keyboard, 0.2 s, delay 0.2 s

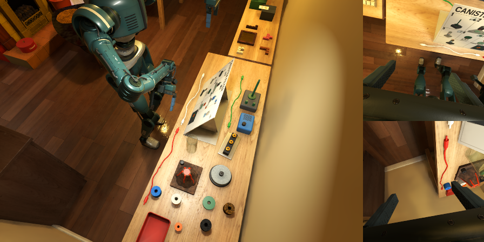R -120 839 625, -20 74 -64, 92 -7 -38, 110. L 150 578 990, 0 100 0, -40 0 -92, 110. Base. Camera 996, -1 85 53, 100 1 0

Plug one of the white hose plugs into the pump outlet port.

B 28 -8 0.9
